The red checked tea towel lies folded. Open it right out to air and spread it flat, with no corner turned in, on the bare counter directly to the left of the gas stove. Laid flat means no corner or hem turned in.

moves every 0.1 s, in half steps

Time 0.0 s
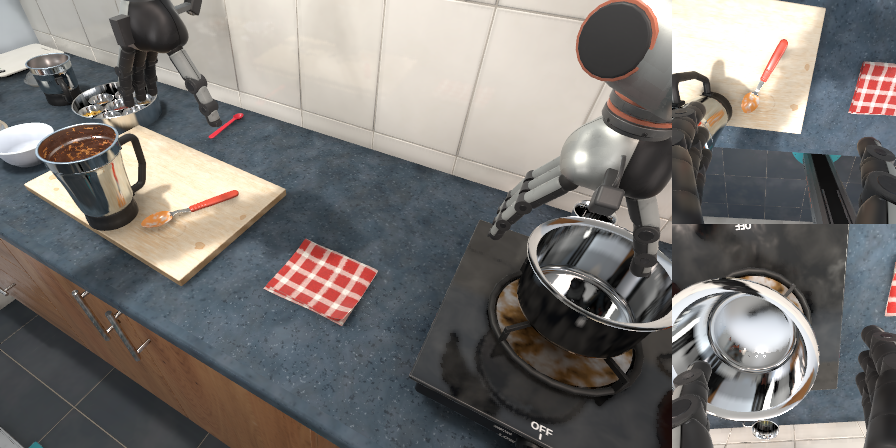C545 R564586329500600500413500549126t500425645i523574647m500574647r477574647e584539246 L437577389500600500588500452126t500576645i523426647m500426647r477426647e362532356

hold
Li500498499r500498499
Li500490495r500490495
Li500486493r500486493
Li500480489r500480489
Li500485491r500485491
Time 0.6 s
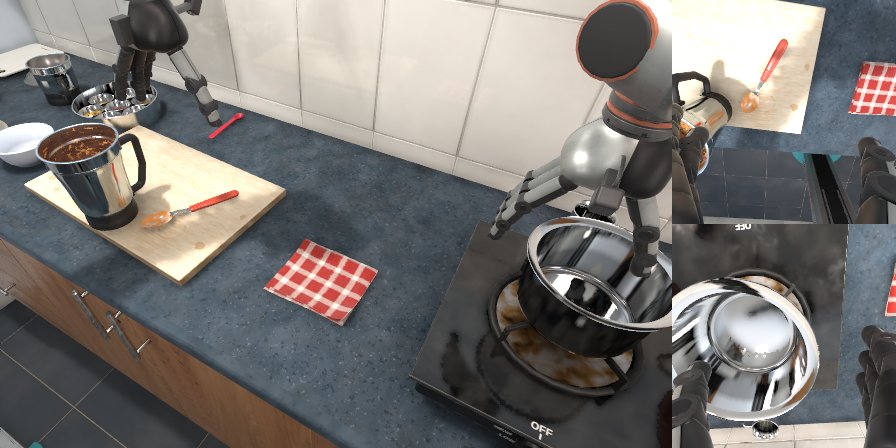C545 R564586329500600500413500549126t500425645i523574647m500574647r477574647e584539246 L437577389500600500588500452126t500576645i523408638m500426647r477408638e362532356

Li500487491r500487491
Li500492493r500492493
Li500494495r500494495
hold
Ri500503499r500503499
Ri500511495r500511495
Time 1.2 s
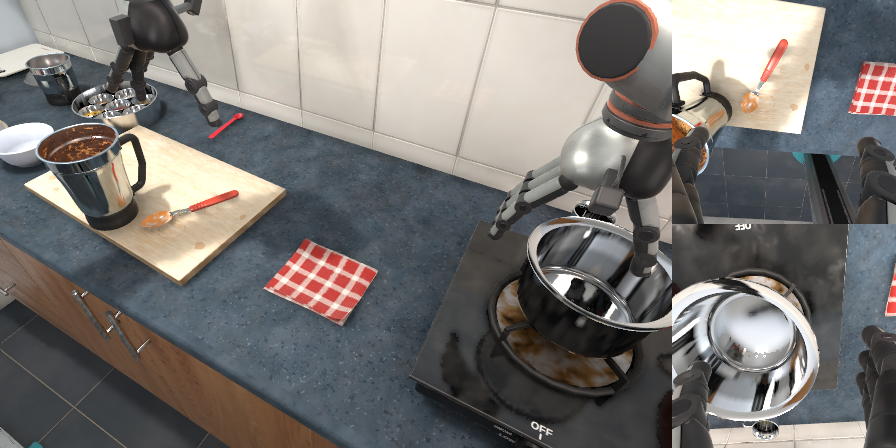C545 R564586329500600500413500549126t500425645i523574647m500574647r477574647e584539246 L437577389500600500588500452126t500576645i523397629m500426647r477397629e362532356

Ri500517491r500517491
Ri500519489r500519489
Ri500516489r500516489
Ri500512491r500512491
Ri500508493r500508493
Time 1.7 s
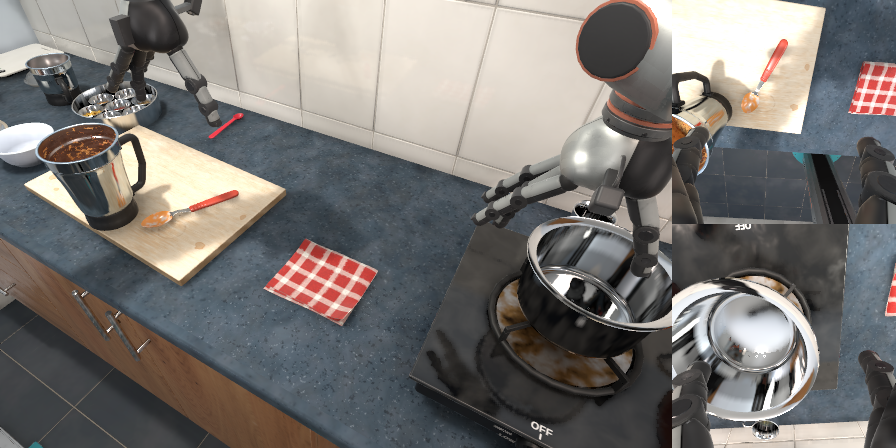C545 R564586329500600500413500549126t500424645i523598633m500574647r477598633e584539246 L437577389500600500588500452126t500576645i523397629m500426647r477397629e362532356

Ri500505496r500505496
Rt500501500 Lm500501500
R488500505500498500500t500506500m500494500 L500504494500498500500t500494500m500506500
R467500513500494500500t500512500m500489500 L498510487500494500500t500488500m500512500
R442500523500492500500t500511500m500489500 L495518479500490500500t500489500m500511500
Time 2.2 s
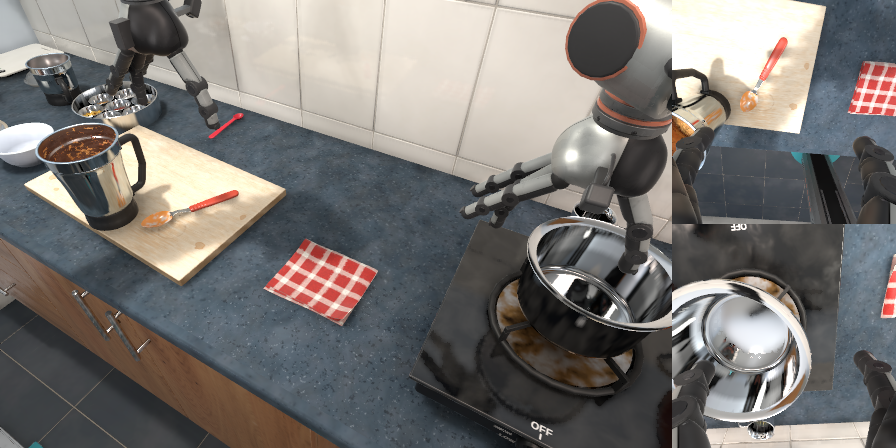C545 R561586331500600500412500547119t500430645i523603629m500567647r477603629e583539248 L437578388500600500589500454119t500570646i523397629m500433647r477397629e361532356

R420502533500488500500t500510499m500490499 L493526472500486500500t500490499m500511499
R411502536501486499500t500507499m500489499 L492530466500482500500t500493500m500511500
R409502536501484499500t500506500m500489500e462492555 L492530464500482500500t500494500m500511500
R410504535500484500500t500506500m500488500e457490558 L494530462499482499500t500494500m500512500
R411504533500484500500t500507500m500487500e454494558 L494530462499482499500t500493499m500512500
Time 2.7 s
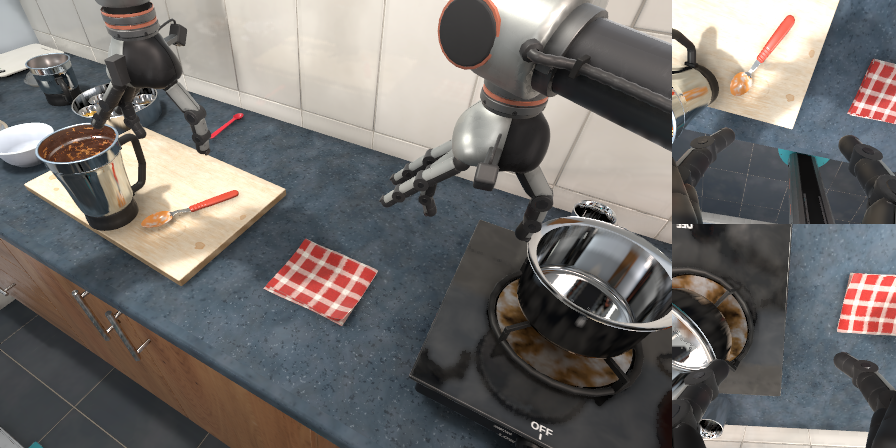C545 R537586340501600500406501535091t500442645i523603629m500550647r477603629e573538263 L435586379500600501595500468090t500558646i523397629m500451647r477397629e356535355

R408506534500482500500t500508500m500488500e452500554 L492532461500480500500t500492499m500512500
R408508534500480500500t500509500m500488500e448502555 L493534459500480500500t500492499m500512500
R410510532501480499500t500509500m500488500e446500551 L493536456497480500500t500491500m500512500
R410512529501478499500t500509500m500488500 L492538455497478500500t500491500m500512500
R409516526500476500500t500509500m500495500 L492540452500476500500t500490500m500505500
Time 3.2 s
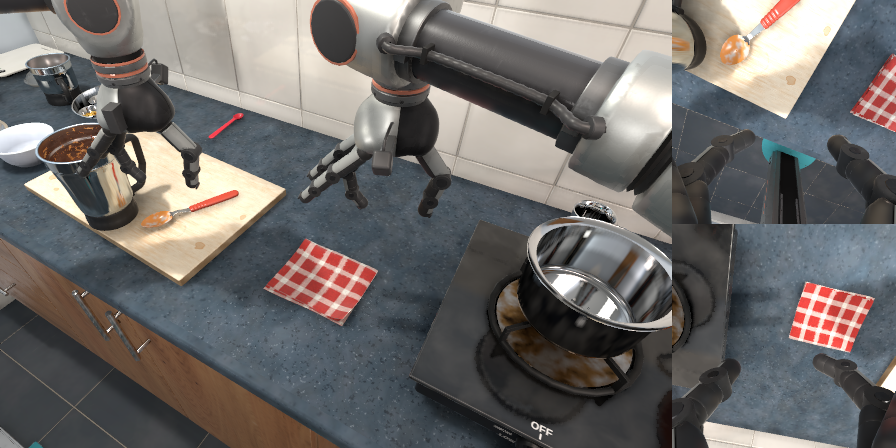C545 R512589349502600500401502517061t500453645i523603629m500532647r477603629e558538277 L433596367500600500599500488061t500547645i523397629m500469647r477397629e351538354

R409520526500476500500t500509500m500495500 L491540449500476500500t500491500m500505500
R415534523501476499500t500510500 L491540449499476499500t500489500
R425552518501476499500t500511500 L490538454499478499500t500488500
R436566515500476500500m500499500e456530528 L492536458500480500500t500499500m500502500
R444576512500478500500t500506498i500498502m500489497r500498502 L495532461499482501500t500494499i500502501m500512497r500502501e497504500
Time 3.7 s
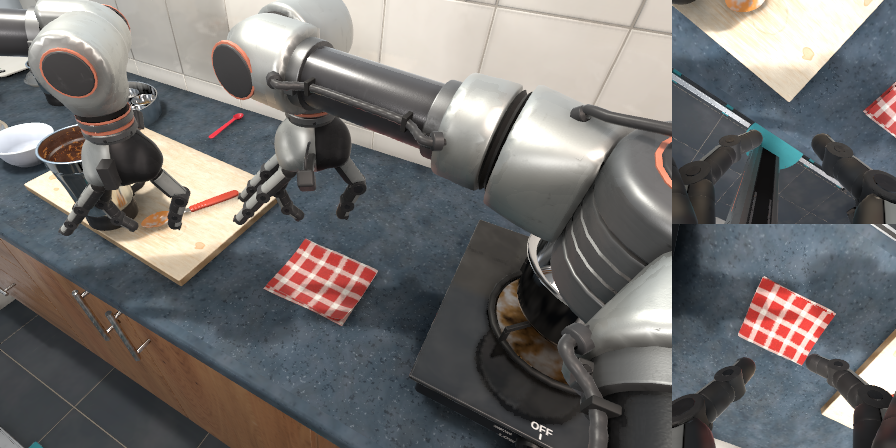C545 R490601355503600500400503493043t500466645i523603629m500527647r477603629e543544288 L431607354500600501600500510043t500534645i523397629m500473647r477397629e348542353

R451582510501480499500t500503500i500499500m500499500r500499500 L495528463499482501500t500497500i500501500m500500499r500501500
R454586507503480500500t500504499m500497499 L495528466500484500500t500495500i500499499m500497500r500499499
R462580504501482501500t500503500i500501499m500505501r500501499 L494526471499486499500t500498500i500498499m500498501r500498499
R470570503500486500500 L496520475499488499500t500497500m500497501
R477556501501490499500 L496516480500490500500
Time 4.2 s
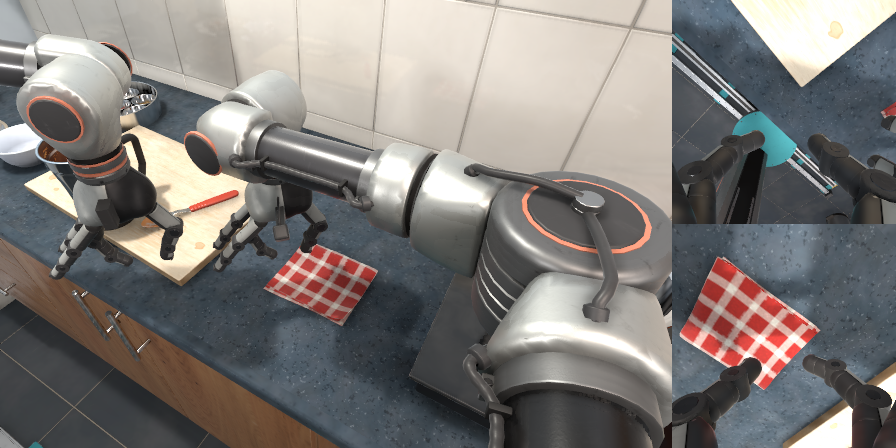C545 R479622357504600500403504476036t500471645i523603629m500525646r477603629e534556293 L429614345500600500597500524037t500530645i523397628m500475646r477397628e347544353

R483540501501492499500 L498512485500494500500
R490524499500494500500 L500506492500496500500
L500502497
R500502500
hold
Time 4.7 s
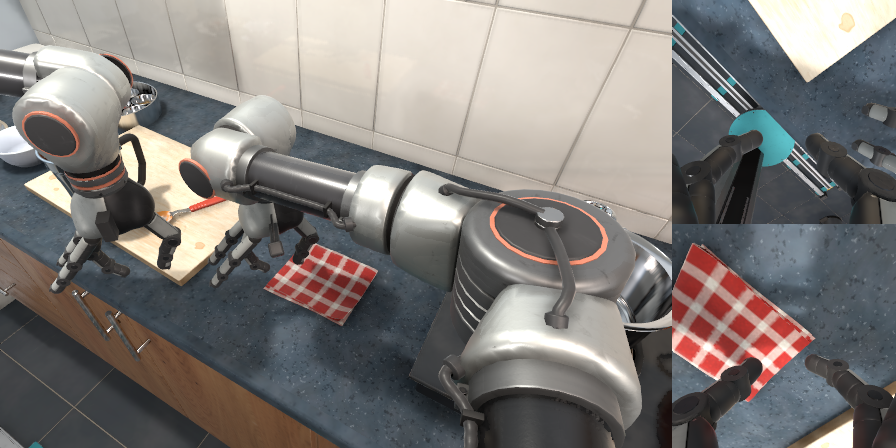C545 R476628357504600501404504472037t500472645i523603629m500526646r477603629e532560294 L429616343500600500596500528037t500528645i523398630m500474647r477398630e348545353

hold
R500514500
R503534500
R503542500e499518499
R501540501e494514500 L500500500
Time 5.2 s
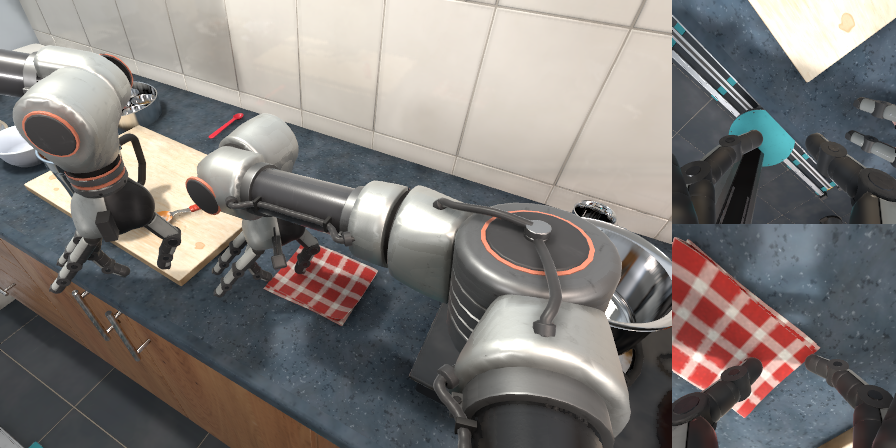C545 R477635357504600501404504472037t500472645i523603629m500526646r477603629e531563293 L429616343500600500596500528037t500528645i523398630m500474647r477398630e348545353

R499530501
R500518500
R500510500
R500508500m500501501
R501508501
Rm500500501
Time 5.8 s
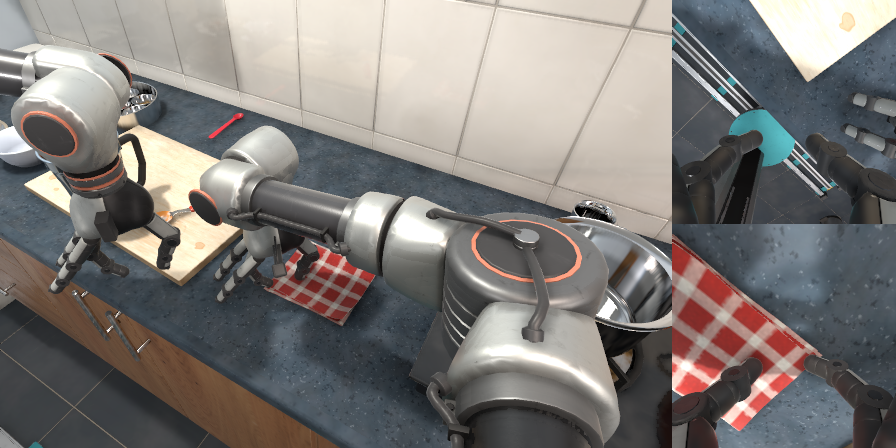C545 R476638357504600501404504472036t500472645i523603629m500525645r477603629e531565293 L429615343500600500596500528037t500528645i523398630m500474647r477398630e348545353

Rt500504500i500497503m500495500r500497503
Rt500506499i500494505m500492499r500494505
Ri500494505m500494499r500494505
R503506500i500494505m500498500r500494505
Rt500502500i500494505m500500501r500494505
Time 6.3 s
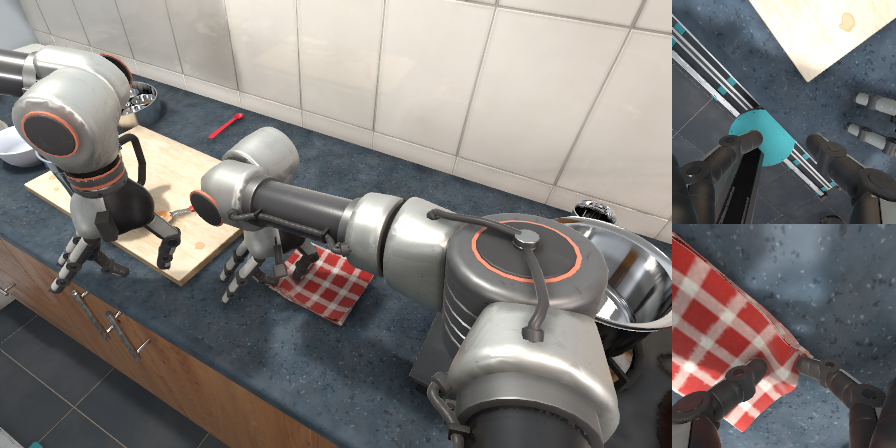C545 R477639357504600501404504472024t500477644i523596635m500518644r477596635e531565293 L429616343500600500596500528037t500528645i523398630m500474647r477398630e348545353

R503502500t500500501i500495503m500502502r500495503
R509498502i500501499m500503502r500501499
R513494504i500504497r500504497
R514494505i500507494r500507494
R516498506t500499500i500511491m500503501r500511491
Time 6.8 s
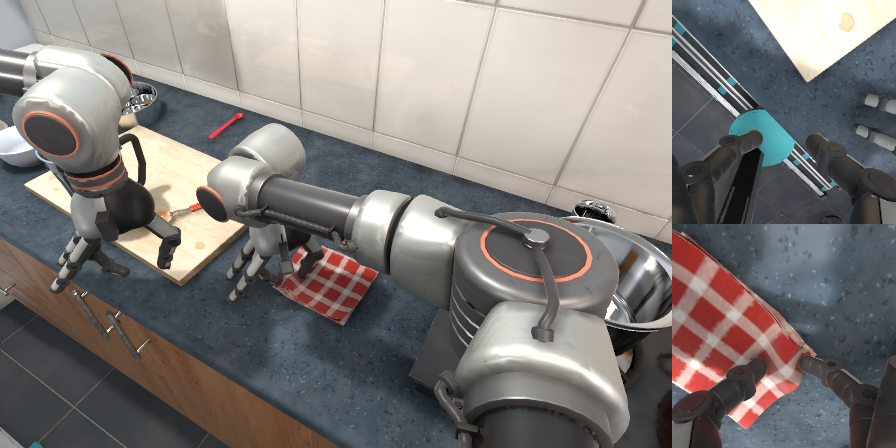C545 R479638358504600501404504472027t500476645i523595636m500521646r477595636e532565293 L429616343500600500596500528037t500528645i523398630m500474647r477398630e348545353

R517498505t500496500m500506501
R516498503
R514498505i500503497m500504500r500503497
R514500505t500498500
R513500504
